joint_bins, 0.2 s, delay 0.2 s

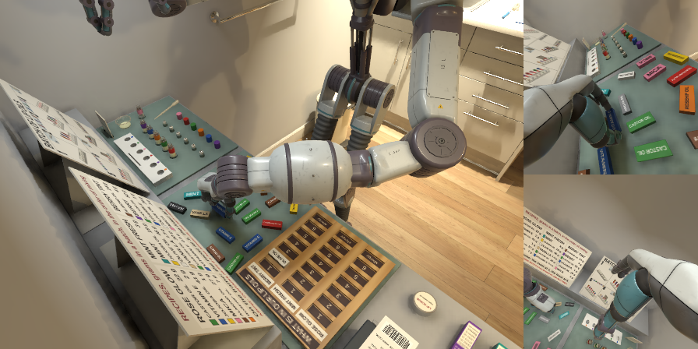R joints 90 32 -43 107 53 -113 50, 697 -121 547, 0 0 -100, 100 0 0, 119, tips 21 -13 152, 30 130 154, 6 130 155. L joints 64 33 -63 83 86 -64 -50, 694 49 44, 0 0 -100, -7 100 0, 33, tips 21 -22 153, 22 -95 154, 8 -55 87. Torso joints 545. Camera 1001 579 782, -47 -52 -71, -71 70 -4

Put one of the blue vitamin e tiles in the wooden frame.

128 128 128 128 128 128 128 255 128 128 128 128 128 128 128 128 128 126 147 129 145 136 126 124 38 128 128 128 128 128 128 128 128 126 128
